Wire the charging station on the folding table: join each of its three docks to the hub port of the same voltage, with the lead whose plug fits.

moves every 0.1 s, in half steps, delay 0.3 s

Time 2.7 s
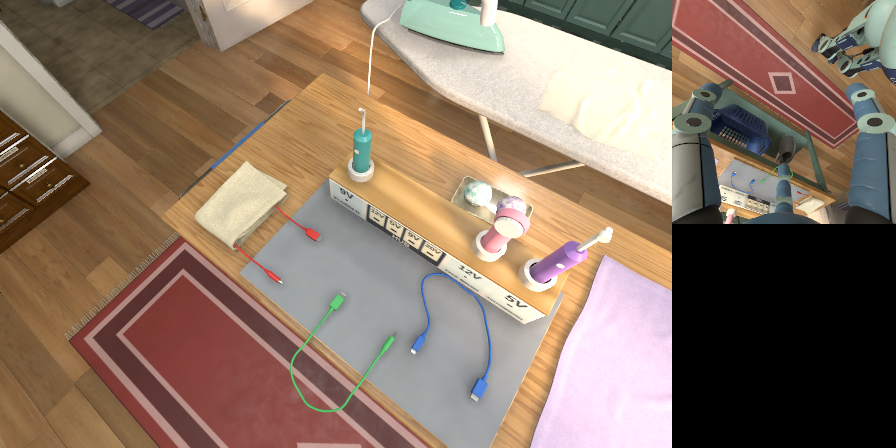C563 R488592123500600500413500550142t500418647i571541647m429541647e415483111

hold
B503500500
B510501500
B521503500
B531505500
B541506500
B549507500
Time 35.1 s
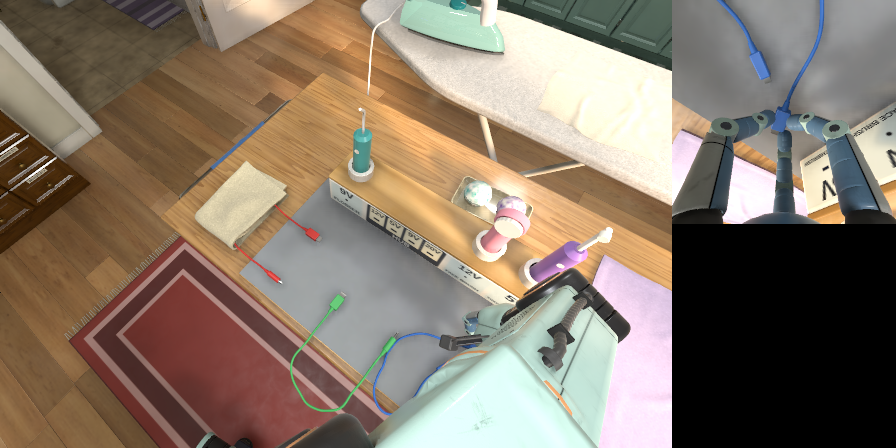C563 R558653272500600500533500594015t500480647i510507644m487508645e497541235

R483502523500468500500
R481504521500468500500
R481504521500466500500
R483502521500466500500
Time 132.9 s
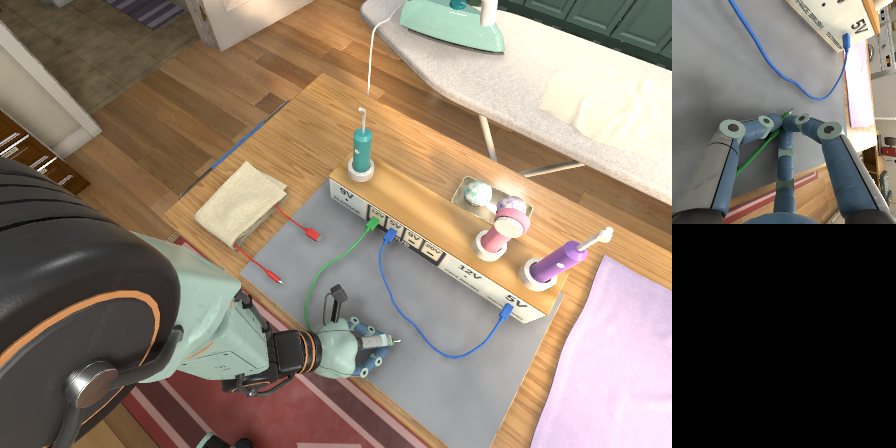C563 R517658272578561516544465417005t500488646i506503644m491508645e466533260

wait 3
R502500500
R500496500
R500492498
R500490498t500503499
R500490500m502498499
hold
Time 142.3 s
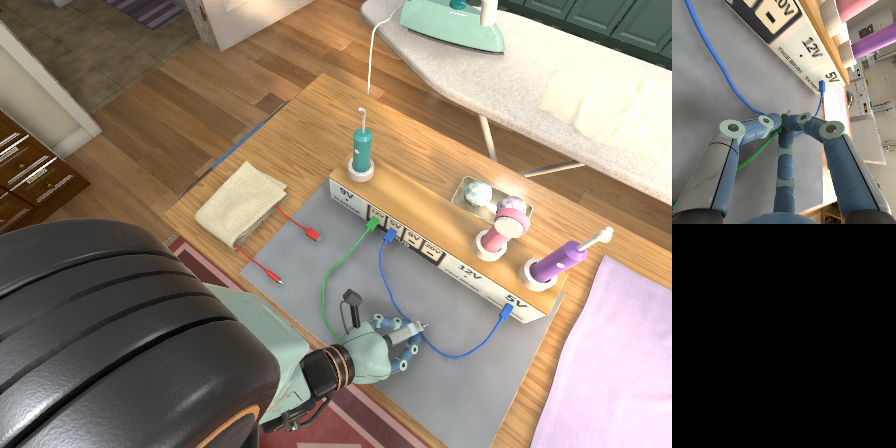C563 R530651277579547540560459431005t500488646i508504644m492507646e480534251

R518498511500484500500
R518498511500484500500
R520498511500484500500
R520500509500484500500
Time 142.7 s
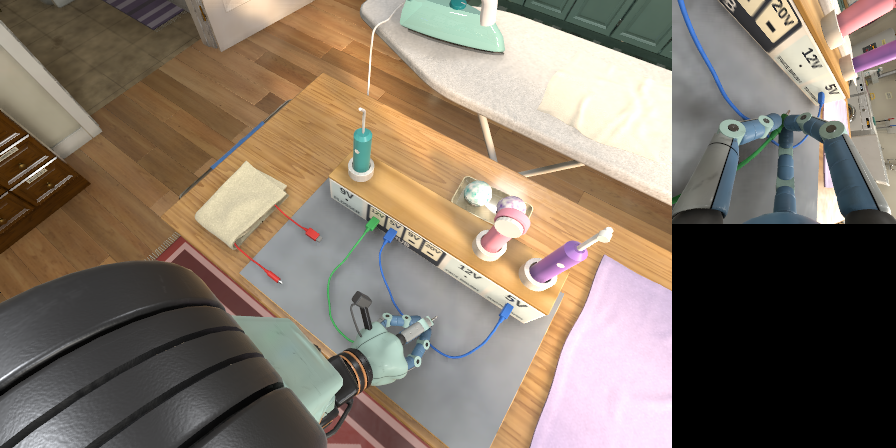C563 R535650279574547549567459438005t500488646i508504644m492507646e485534246

R520500511500484500500
R518500511500484500500
R520500511500484500500
R520500511500484502500
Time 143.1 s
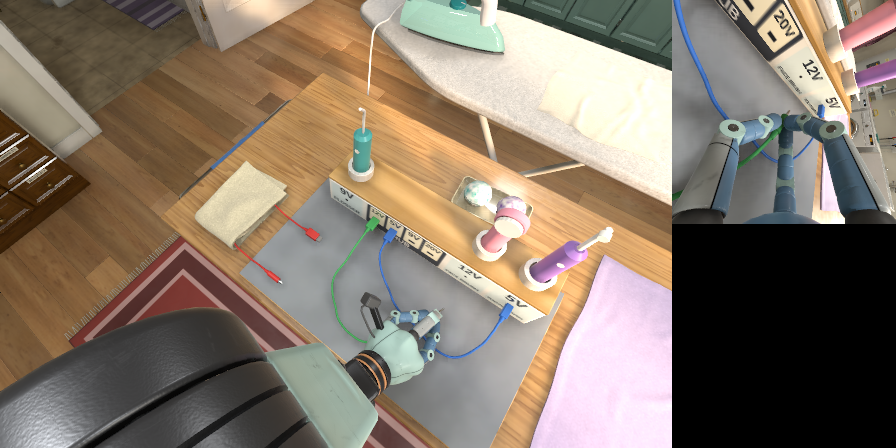C563 R539650282568547557574458447005t500488646i508504644m492507646e489534242

R520498511500484502500
R518496511500484500500
R518498513500486500500
R518500513500488500500
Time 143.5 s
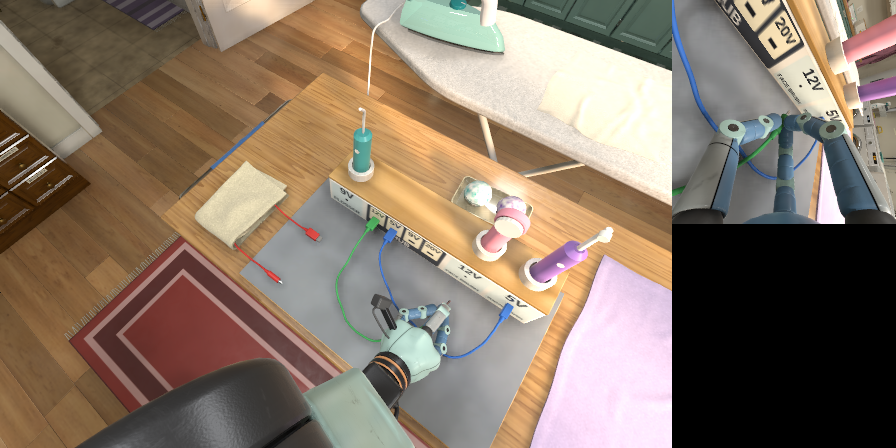C563 R543650284560547564580459456005t500488646i508504644m492507646e492535237

R518500513500490500500
R517498516500494500500
R515498516500494500500
R514498514
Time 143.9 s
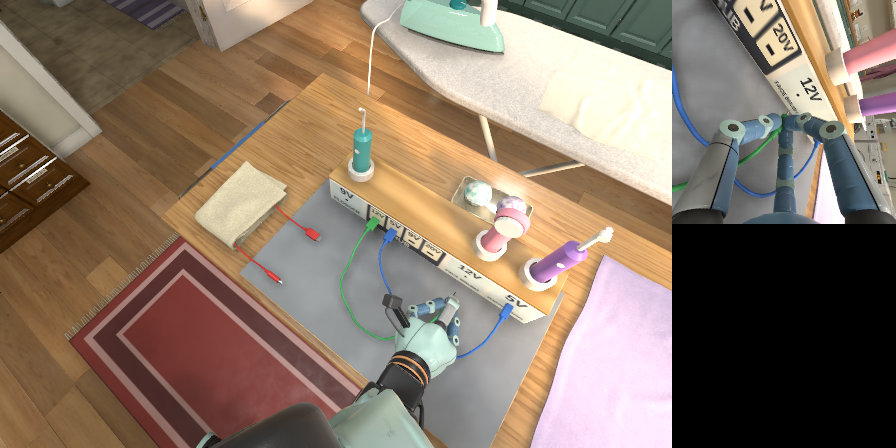C563 R546650287554547570583458464005t500488646i508504644m492507646e495536235

R509500509500498500500
hold
hold
hold
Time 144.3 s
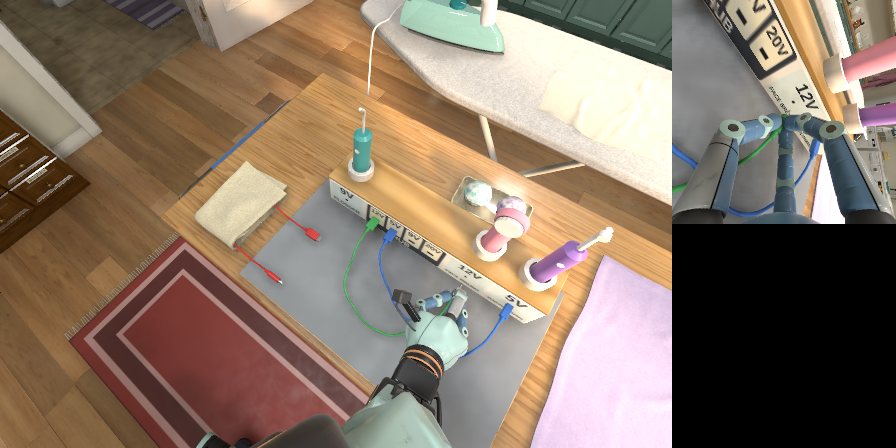C563 R550649291551547572585458467005t500488646i508504644m492507646e495537234

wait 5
R500500502
R503500504
R503500506
R503500506
R503500506
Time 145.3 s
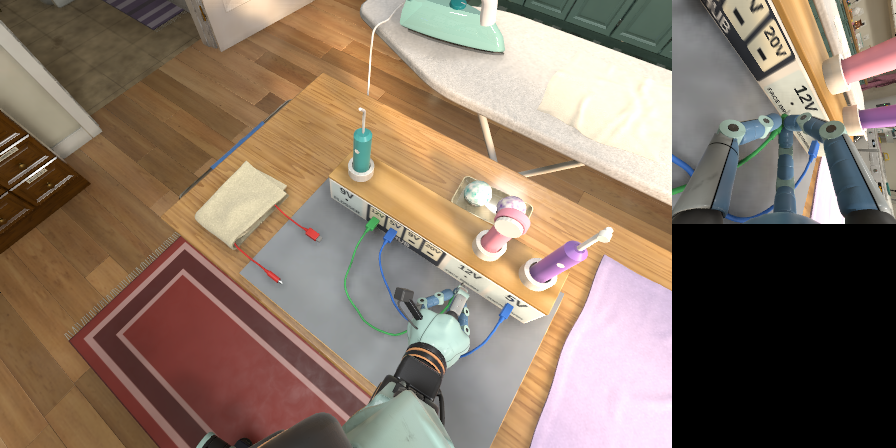C563 R550649291551547572585458467005t500488646i508504644m492507646e495537235

R503500506
R501502506
R501502504
hold
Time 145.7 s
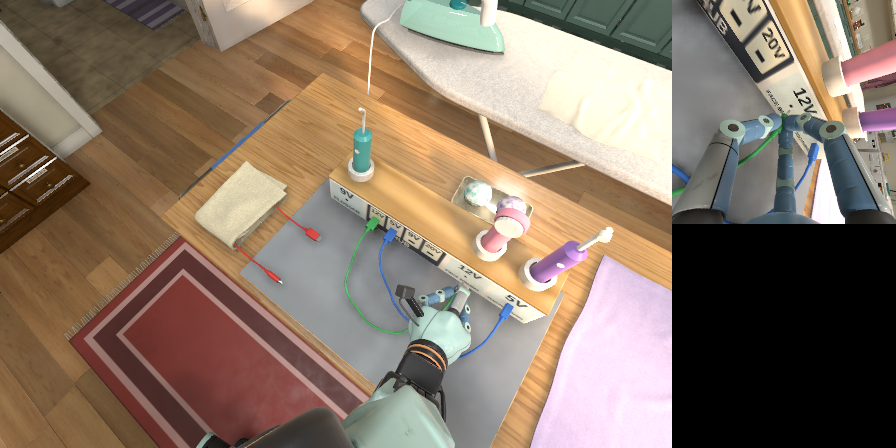C563 R550649292551547572585458467005t500488646i508504644m492507646e495537235

R502500500
hold
hold
hold
hold
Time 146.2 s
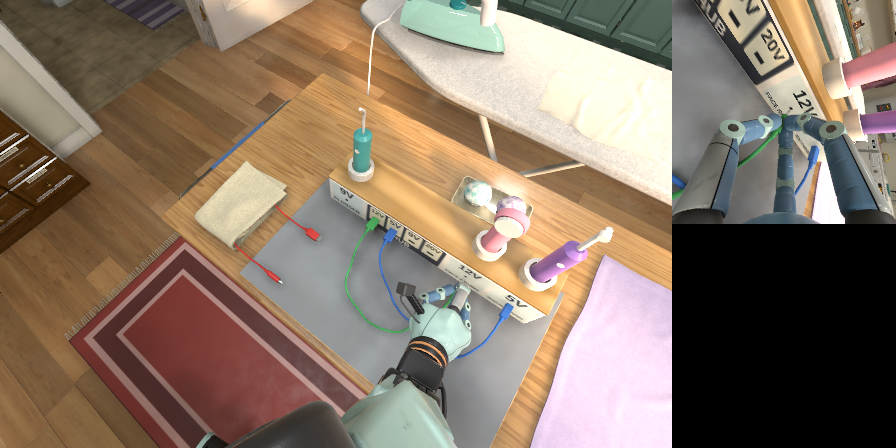C563 R551650293551547572585458467005t500488646i508504644m492507646e495537235

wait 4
R500500502
R501500504
hold
R502500502
hold
R502498502
hold
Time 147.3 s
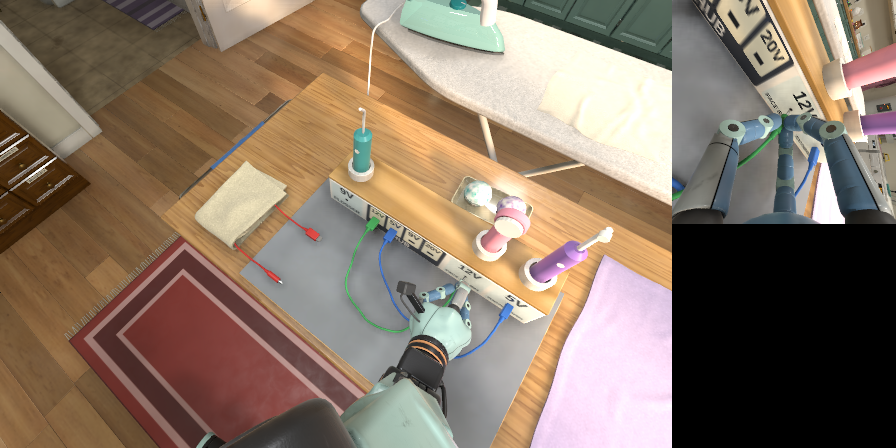C563 R551650294551547572585458467005t500488646i508504644m492507646e495538236

hold
R500500502
hold
R502502502
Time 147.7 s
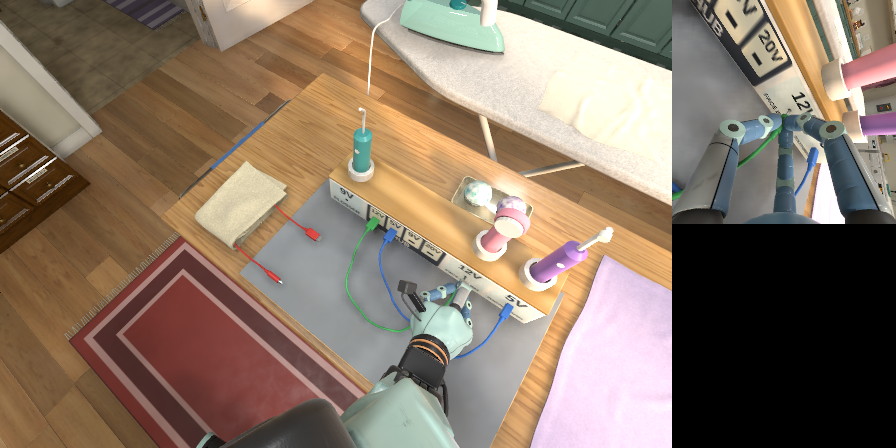C563 R551649294551547572585458467005t500488646i508504644m492507646e495537236

hold
hold
R500500502
hold
